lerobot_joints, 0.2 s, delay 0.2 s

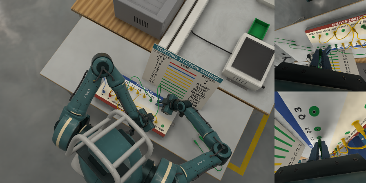R joints 69 38 -100 93 107 -39 -57, 431 -42 82, -6 64 -76, -100 -9 0, 11. L joints 119 -1 -116 129 70 -56 107, 296 -52 223, 35 -20 -91, 50 86 0, 10. Torso joints 476. Base. Camera 57 -96 1511, 25 13 -96, 49 -87 1
{"right_j1.pos": 69.1, "right_j2.pos": 38.3, "right_j3.pos": -100.2, "right_j4.pos": 93.0, "right_j5.pos": 107.0, "right_j6.pos": -39.5, "right_j7.pos": -57.4, "right_grip.pos": 10, "left_j1.pos": 119.0, "left_j2.pos": -0.7, "left_j3.pos": -116.2, "left_j4.pos": 129.5, "left_j5.pos": 69.6, "left_j6.pos": -56.2, "left_j7.pos": 107.4, "left_grip.pos": 9, "t1.pos": 476.3, "forward.pos": 0.0, "left.pos": 0.0, "turn_left.pos": 0.0}

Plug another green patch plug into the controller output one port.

{"right_j1.pos": 68.5, "right_j2.pos": 38.1, "right_j3.pos": -100.2, "right_j4.pos": 92.5, "right_j5.pos": 106.9, "right_j6.pos": -39.3, "right_j7.pos": -57.9, "right_grip.pos": 0, "left_j1.pos": 119.0, "left_j2.pos": -0.7, "left_j3.pos": -116.2, "left_j4.pos": 129.4, "left_j5.pos": 69.7, "left_j6.pos": -56.2, "left_j7.pos": 107.3, "left_grip.pos": 0, "t1.pos": 476.1, "forward.pos": -0.1, "left.pos": 0.2, "turn_left.pos": 0.0}
